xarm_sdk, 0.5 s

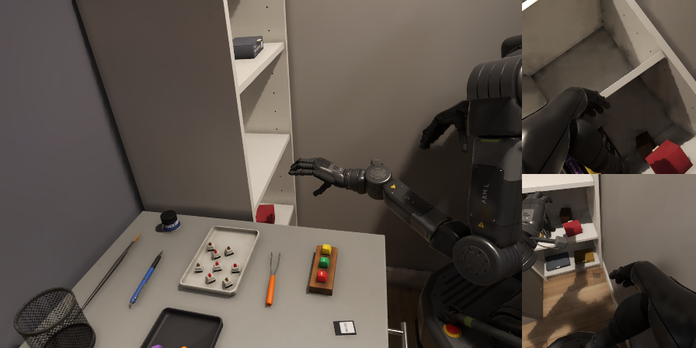R 303 43 316, -26 46 -85, 96 17 -21, 96, tips 15 -12 123, 21 106 124, 4 106 125, -13 107 122, -28 104 102. L 496 387 239, 65 38 -66, -55 -36 -75, 85, tips 15 3 124, 21 -97 125, 4 -97 125, -12 -98 122, -28 -98 106. Camera -248 901 808, 77 -38 -51, -49 -87 -10
right.set_servo_cartesian([303.1, 43.1, 316.2, -166.3, -29.4, 93.2])
right.set_gripper_position(850)
right.move_thumb(14.9, -11.9, 123.1)
right.move_index(21.1, 105.6, 124.2)
right.move_middle(3.9, 106.2, 125.3)
right.move_ring(-12.6, 106.7, 121.6)
right.move_little(-28.2, 104.3, 102.2)
left.set_servo_cartesian([496.0, 387.4, 239.3, -131.2, -1.5, -58.3])
left.set_gripper_position(749)
left.move_thumb(15.1, 3.1, 124.2)
left.move_index(21.0, -96.5, 125.1)
left.move_middle(4.1, -96.6, 125.3)
left.move_ring(-12.5, -97.6, 121.6)
left.move_little(-28.2, -98.2, 105.5)

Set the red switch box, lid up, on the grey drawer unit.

right.set_servo_cartesian([303.4, 43.1, 315.5, -166.2, -29.3, 93.2])
left.set_servo_cartesian([541.6, 424.9, 168.4, -139.0, -14.9, -48.4])
left.move_thumb(15.3, 2.8, 124.8)
left.move_middle(4.1, -96.2, 125.3)
left.move_ring(-12.5, -97.4, 121.6)
left.move_little(-28.2, -98.0, 105.6)
